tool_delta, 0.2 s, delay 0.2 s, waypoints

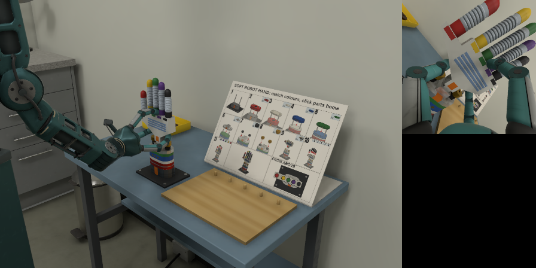R -138 417 1085, 70 -14 70, 56 -49 -67, 75, tips 0 -46 152, 40 23 152, -40 23 152. Base. Camera 590, 0 38 93, 100 1 0

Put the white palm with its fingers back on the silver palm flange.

R492496499500500499485t500530491i462478484m538483486 B500500501
